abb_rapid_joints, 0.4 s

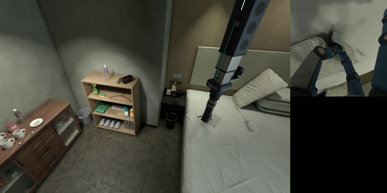R joints -27 -10 88 -17 -53 -8, 261 208 25, 28 34 -90, 56 70 44, 0, tips 0 -5 146, 102 0 139, 0 9 150, -102 0 139. Torso joints 410. Base. Camera -1132 -794 1529, 29 75 -60, 93 -37 0
MoveAbsJ [-27.3,-10.0,88.2,-16.7,-52.8,-8.4], vmax, fine, tool0;
g_MoveTo 0.0;
Set_thumb [0.0,-4.7,146.0];
Set_index [102.4,-0.1,138.9];
Set_middle [-0.3,9.4,150.3];
Set_ring [-101.9,0.0,139.1];
Set_torso [409.6];
Set_base [0.0,0.0,0.0];

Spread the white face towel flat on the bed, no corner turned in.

MoveAbsJ [-38.7,-18.0,95.4,-1.5,-43.2,-1.4], vmax, fine, tool0;
g_MoveTo 0.2;
Set_thumb [0.0,22.4,125.9];
Set_index [96.0,0.0,142.1];
Set_middle [-0.4,-35.8,110.7];
Set_ring [-94.0,0.0,143.8];
Set_base [0.1,0.0,0.0];
